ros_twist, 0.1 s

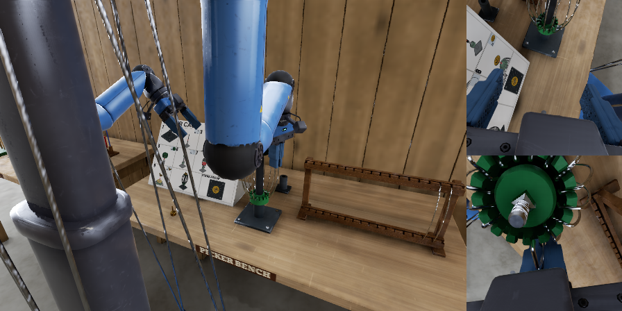R 347 -213 986, 0 0 -100, 90 -43 0, 6. L 353 83 1057, 6 -67 -74, -100 -9 0, 94. Base. Camera -331 -381 1309, 84 38 -40, 40 -92 -3

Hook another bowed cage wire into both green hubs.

right_twist: {linear: {x: -0.002, y: -0.003, z: -0.023}, angular: {x: 0.00, y: 0.00, z: 0.00}}
right_gripper: {position: 0.000}
left_twist: {linear: {x: 0.000, y: 0.000, z: 0.000}, angular: {x: 0.00, y: 0.00, z: 0.00}}
left_gripper: {position: 0.094}
cmd_vel: {linear: {x: 0.000, y: 0.000}, angular: {z: 0.00}}
